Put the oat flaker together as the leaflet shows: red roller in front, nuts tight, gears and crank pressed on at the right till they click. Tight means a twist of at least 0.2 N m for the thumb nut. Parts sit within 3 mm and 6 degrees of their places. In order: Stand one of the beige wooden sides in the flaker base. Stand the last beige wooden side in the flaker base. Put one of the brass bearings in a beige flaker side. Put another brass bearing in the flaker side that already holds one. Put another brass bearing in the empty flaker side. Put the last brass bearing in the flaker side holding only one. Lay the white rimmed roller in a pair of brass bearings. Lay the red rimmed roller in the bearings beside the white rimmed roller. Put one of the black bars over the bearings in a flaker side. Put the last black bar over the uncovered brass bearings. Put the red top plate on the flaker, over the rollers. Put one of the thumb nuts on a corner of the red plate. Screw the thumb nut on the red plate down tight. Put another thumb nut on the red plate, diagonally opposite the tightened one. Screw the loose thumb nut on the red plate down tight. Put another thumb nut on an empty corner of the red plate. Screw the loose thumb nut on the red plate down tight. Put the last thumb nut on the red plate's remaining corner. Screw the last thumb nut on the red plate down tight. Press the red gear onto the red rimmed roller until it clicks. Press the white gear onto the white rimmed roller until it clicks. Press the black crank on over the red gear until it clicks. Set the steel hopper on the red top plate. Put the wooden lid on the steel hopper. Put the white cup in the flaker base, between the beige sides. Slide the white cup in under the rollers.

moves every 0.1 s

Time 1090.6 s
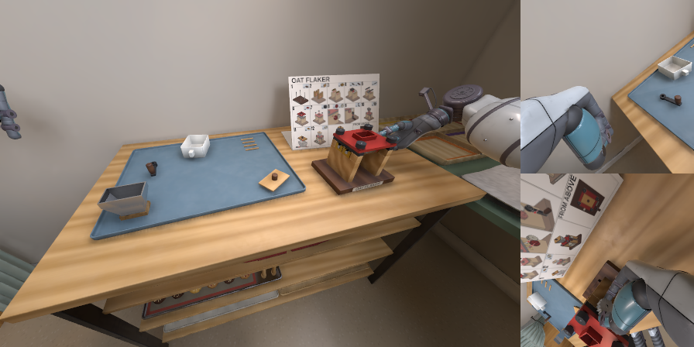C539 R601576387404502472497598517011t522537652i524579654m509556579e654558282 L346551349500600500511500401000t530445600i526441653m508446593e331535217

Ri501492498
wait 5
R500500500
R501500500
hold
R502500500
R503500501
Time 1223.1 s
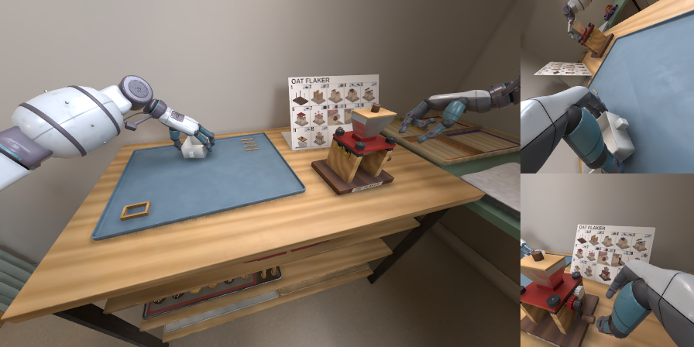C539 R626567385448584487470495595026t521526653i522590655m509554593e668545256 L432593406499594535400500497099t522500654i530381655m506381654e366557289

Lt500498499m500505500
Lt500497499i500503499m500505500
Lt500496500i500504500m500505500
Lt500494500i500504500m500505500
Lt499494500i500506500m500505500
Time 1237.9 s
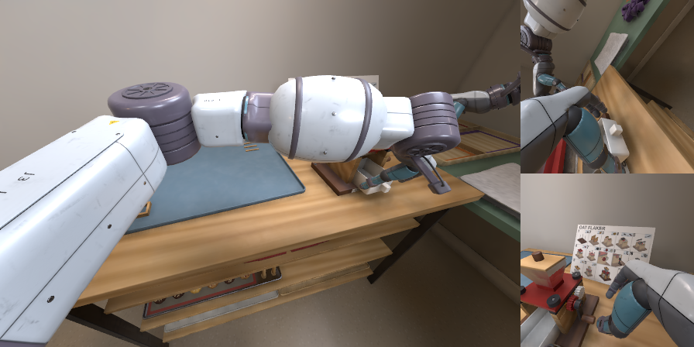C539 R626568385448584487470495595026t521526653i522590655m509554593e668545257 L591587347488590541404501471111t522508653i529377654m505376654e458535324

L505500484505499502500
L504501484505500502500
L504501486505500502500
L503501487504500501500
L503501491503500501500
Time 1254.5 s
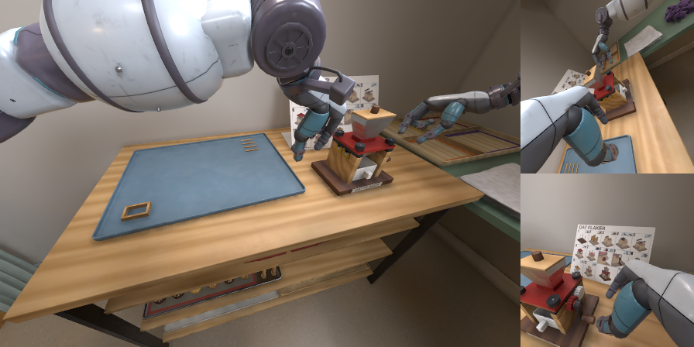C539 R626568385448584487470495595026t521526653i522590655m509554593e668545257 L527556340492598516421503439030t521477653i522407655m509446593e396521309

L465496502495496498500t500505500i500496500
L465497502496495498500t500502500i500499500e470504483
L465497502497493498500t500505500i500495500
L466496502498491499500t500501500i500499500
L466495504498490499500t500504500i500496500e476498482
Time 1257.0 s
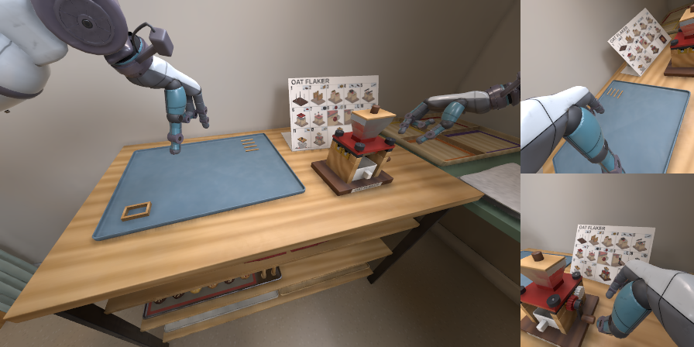C539 R626568385448584487470495595026t521526653i522590655m509554593e668545257 L457552352500600500477500403083t521513652i521372653m509446593e353527272

hold
Rt500498500i499501500
R501498499t500496500i499503500
R502497499t500499500i499501500
R504494498t500496500i500504500
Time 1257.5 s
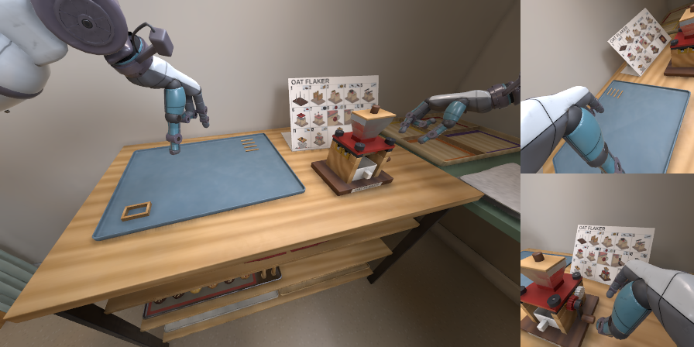C539 R626567384448584487470496595029t521524653i522592655m509554593e668545256 L457552352500600500477500403085t521513652i521371653m509446593e353527272

R505492497t500499500i500501500
R506490496t500496500i500504500
R506488495t500499500i500500499
R507488495t501496500i500504500
R508488495t501499500i500501500
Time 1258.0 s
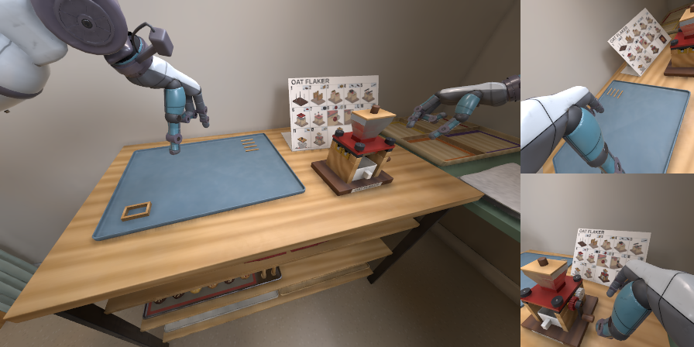C539 R630562382448584488470495595035t521520653i522596655m509554593e669544255 L457552352500600500477500403085t521513652i521371653m509446593e353527272

R508489495t500496500i500504500
R508488494t500499500i500501500
R508488494t500495500i500504500
R508489493t500499500i500501500
R508489494t500496500i500504500
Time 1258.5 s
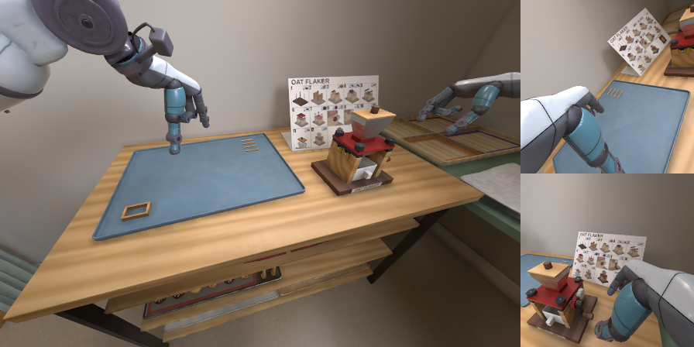C539 R634556379448584488470495595040t522517653i522599655m509554593e669543253 L457552352500600500477500403085t521513652i521371653m509446593e353527272

R507489495t500499500i500501500
R507488496t500495500i500505500
R508487496t500499500i500501500
R508487495t500496500i500504500
R507488495t500498500i500501500
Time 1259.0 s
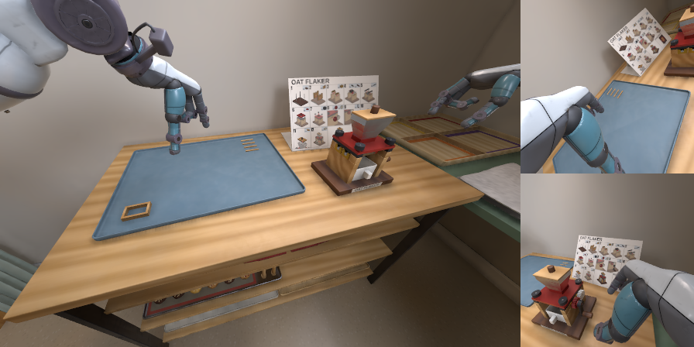C539 R638549376448584488470495595046t522512653i521604655m509554593e670542253 L457552352500600500477500403085t521513652i521371653m509446593e353527272

R507487496t500495500i500505500
R507487497t500498500i500501500
R506489497t500496500i500504500
R505493496t500498500i500502500
R505495497t500495500i500505500
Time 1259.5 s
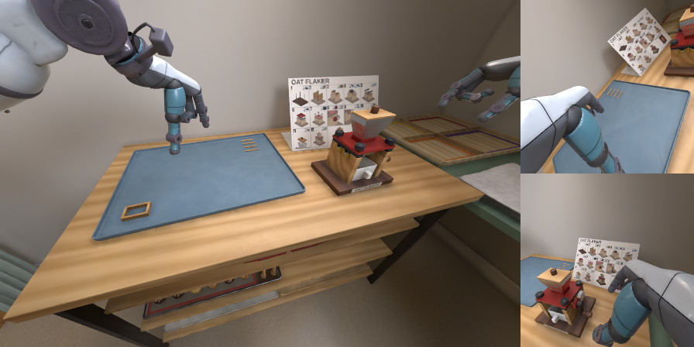C539 R641544374448584487470495595053t522508653i521608655m509554593e670541253 L457552352500600500477500403085t521513652i521371653m509446593e353527272

R504497498t500493500i500507500
Rt500490500i500510500
Rt500489500i500511500
Rt500489500i500509500
Rt500489498i500510498
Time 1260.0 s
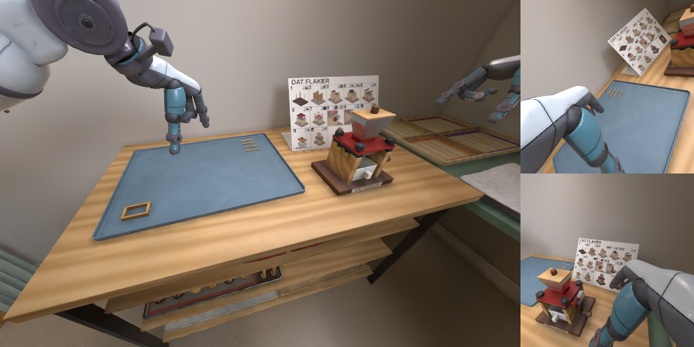C539 R642543374448584487470495595076t521492653i521623655m509554593e670541253 L457552352500600500477500403085t521513652i521371653m509446593e353527272

Rt500492498i500507498
hold
hold
hold
hold
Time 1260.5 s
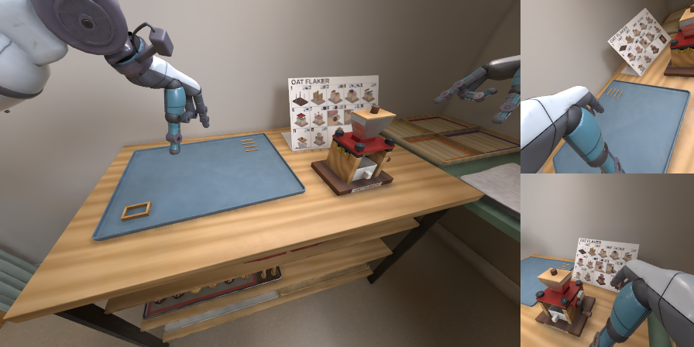C539 R642543374448584487470495595085t521486652i521629653m509554593e670541253 L457552352500600500477500403085t521513652i521371653m509446593e353527272

hold
hold
hold
hold
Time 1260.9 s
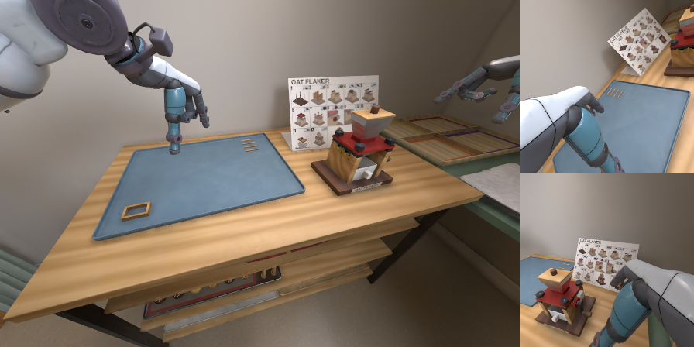C539 R642543374448584487470495595085t521486652i521629653m509554593e670541253 L457552352500600500477500403085t521513652i521371653m509446593e353527272

hold
hold
hold
hold
hold
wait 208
done
